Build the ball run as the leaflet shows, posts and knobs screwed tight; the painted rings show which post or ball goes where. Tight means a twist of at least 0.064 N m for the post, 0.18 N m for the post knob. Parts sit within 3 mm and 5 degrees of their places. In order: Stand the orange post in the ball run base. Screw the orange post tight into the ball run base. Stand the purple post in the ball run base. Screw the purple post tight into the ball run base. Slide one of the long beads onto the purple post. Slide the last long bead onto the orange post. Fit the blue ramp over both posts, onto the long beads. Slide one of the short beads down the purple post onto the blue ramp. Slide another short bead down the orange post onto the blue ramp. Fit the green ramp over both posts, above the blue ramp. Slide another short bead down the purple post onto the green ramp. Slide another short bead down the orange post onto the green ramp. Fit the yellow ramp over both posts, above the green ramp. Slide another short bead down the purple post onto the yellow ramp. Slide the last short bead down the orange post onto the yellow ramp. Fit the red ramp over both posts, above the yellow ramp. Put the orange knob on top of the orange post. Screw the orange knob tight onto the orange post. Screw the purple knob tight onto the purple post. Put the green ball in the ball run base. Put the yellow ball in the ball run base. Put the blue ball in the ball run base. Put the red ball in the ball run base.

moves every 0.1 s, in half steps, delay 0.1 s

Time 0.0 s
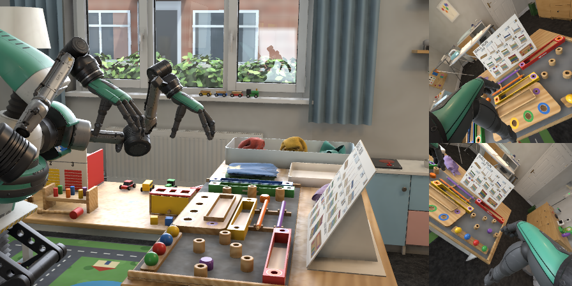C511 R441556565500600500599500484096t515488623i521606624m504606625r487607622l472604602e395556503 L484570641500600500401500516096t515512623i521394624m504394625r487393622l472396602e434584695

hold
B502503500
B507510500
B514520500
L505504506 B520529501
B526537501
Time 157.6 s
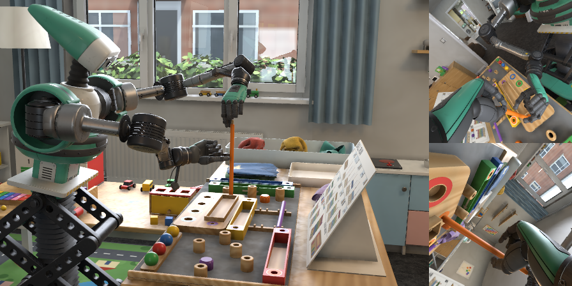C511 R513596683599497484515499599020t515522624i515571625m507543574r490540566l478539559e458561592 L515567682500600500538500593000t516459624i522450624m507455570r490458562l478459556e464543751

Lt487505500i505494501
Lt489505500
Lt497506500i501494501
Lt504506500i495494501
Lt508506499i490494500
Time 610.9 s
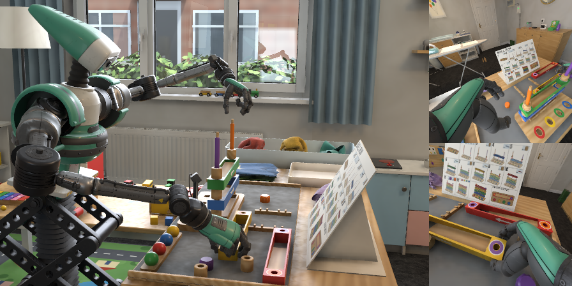C511 R511632562510587549598500481044t515517624i524576625m506576625r490543556l478542551e402572534 L521559713484587454409504541045t515484624i524423625m506423625r490460566l479461560e435547778

hold
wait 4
Rt500516497i499492498m500492498
Rt501500500i500499500m500499500
Rt500499500i500501500m500501500
Rt500499500i500502500m500502500
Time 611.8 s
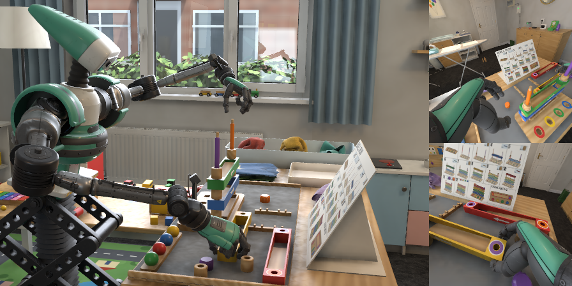C511 R511632561510587549598500481047t515515624i524576625m506576625r490543556l478542551e402572534 L521559713484587454409504541045t515484624i524423625m506423625r490460566l479461560e435547778

Rt500499500i500502500m500502500
Rt500498500i500503500m500503500
R503502502t500492500i500508500m500508500r500498504l500498502
Rr500499503l500499503
Rt500496500r500498507l501498505
Rr500500504l500499503
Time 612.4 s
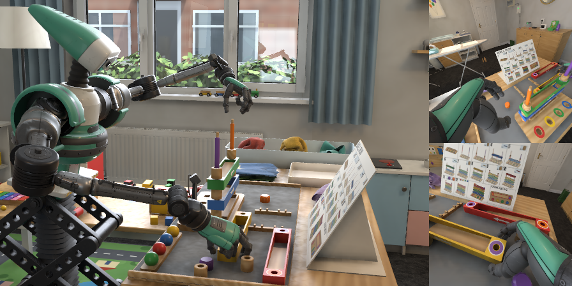C511 R511632561510587549598500481063t515507624i524585625m506585625r490542559l478541554e402572534 L521559713484587454409504541045t515484624i524423625m506423625r490460566l479461560e435547778

Rr500500504l500500503
Rr500500502l500500502
R502502507r500500502
R504498511499500502500l500500501
R506494519496500502500r500499501l500500501
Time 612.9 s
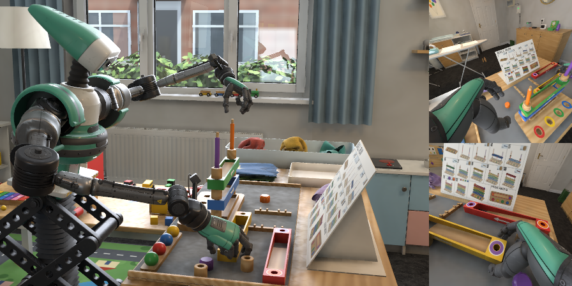C511 R511632561510587549598500481064t515507624i524586625m506586625r490541564l478540558e402572534 L521559713484587454409504541045t515484624i524423625m506423625r490460566l479461560e435547778

R506488532494500501500r500499501
R508488543494500501500r500499501l501499501
R510494547493500502500e507492498
R510500547
R511502548496500502500
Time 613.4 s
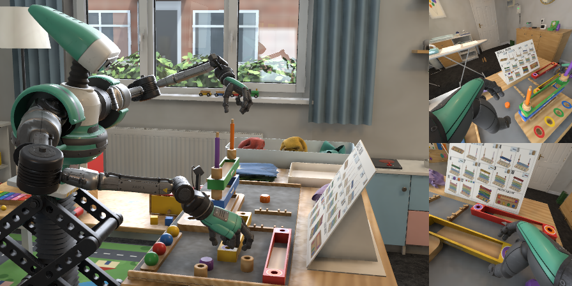C511 R513629570509589544598500481064t515507624i524586625m506586625r490540566l479539559e404571534 L520559713484587454409504541045t515484624i524423625m506423625r490460566l479461560e435547778

R511502548496502502500
R510504550494500501500
R510504550
R511506548497500500500
R513508547496502502500
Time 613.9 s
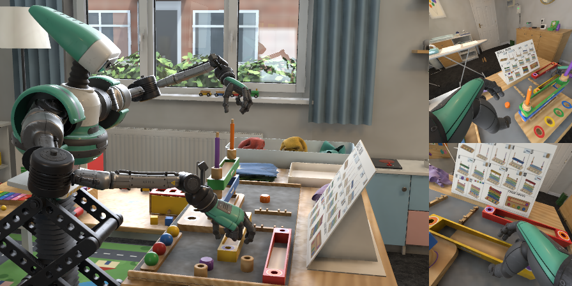C511 R515629582508591542598500481064t515507624i524586625m506586625r490540566l479539559e409573536 L521559713484587454409504541045t515484624i524423625m506423625r490460566l479461560e435547778

R511510548
R511510546
R512510541
R509508534
R506506525
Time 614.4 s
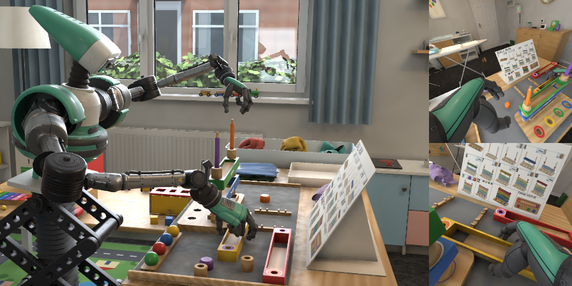C511 R517631593508591540598500480064t515507624i524586625m506586625r490540566l479539559e415577540 L521559713484587454409504541045t515484624i524423625m506423625r490460566l479461560e435547778

R502506514
R502504507
hold
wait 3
Rt500505500i500495500m500495500
hold
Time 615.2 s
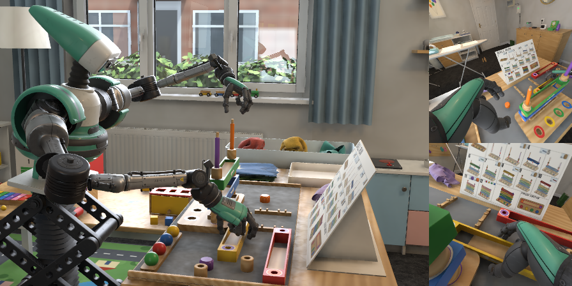C511 R518632596508591540598500480064t515507624i524586625m506586625r490540566l479539559e417578541 L521559713484587454409504541045t515484624i524423625m506423625r490460566l479461560e435547778

Rt500505500i500495500m500495500
Rt500504500i500495500m500495500
Rt500504500i500495500m500495500
Rt500504500i500495500m500495500
Rt500504500i500495500m501500500
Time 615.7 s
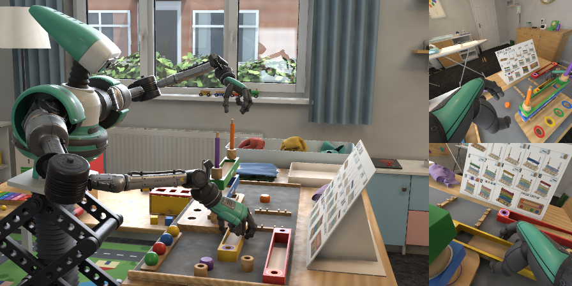C511 R518632596508591540598500480049t515514624i524578625m506578625r490540566l479539559e417578541 L521559713484587454409504541045t515484624i524423625m506423625r490460566l479461560e435547778

Rt500505500i500498500m500497500
Rt501517498i499493499m500492498r500500498l500501498
Rt502527494i499487498m499486496r500500497l500500497
Rt503530492i498485497m500485495r500500497
Rt503531492i498483497m500483495r500500497l501500498
Rr500500497l501501498
Rr500500497l501501498
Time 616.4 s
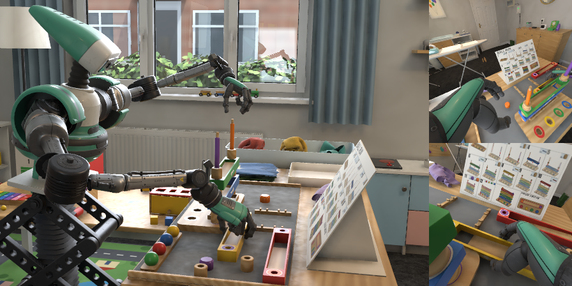C511 R518632596508591540598500480044t515517624i523576625m507576625r490540562l479539556e417578541 L521559713484587454409504541045t515484624i524423625m506423625r490460566l479461560e435547778

Rr500500497l500500498
hold
Rr500501497l500500498
R502498501
R503488500
R504472498r499501499l500501499
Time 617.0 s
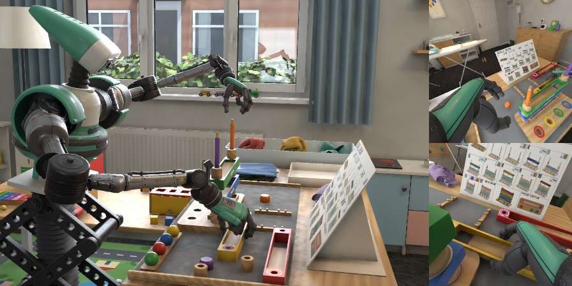C511 R518632596508591540598501480044t515517625i523576626m507576625r490541557l479540552e417578541 L521559713484587454409504541045t515484624i524423625m506423625r490460566l479461560e435547778

R505456496
R508442496e492470487
R507434498i499484496r500502499l500501499
R507432498
R508434496
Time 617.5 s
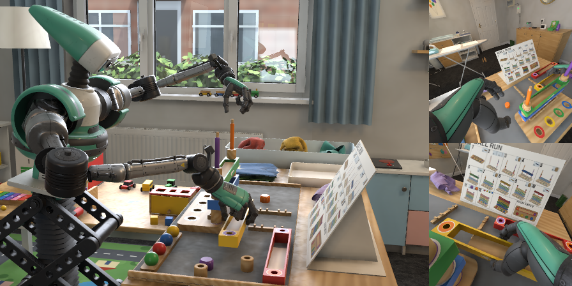C511 R519619594508591540598500480044t515516625i524575626m507576625r490542556l478541551e417574540 L521559713484587454409504541045t515484624i524423625m506423625r490460566l479461560e435547778

R509432494
R510432497
R507432500
R505434506
R504434508
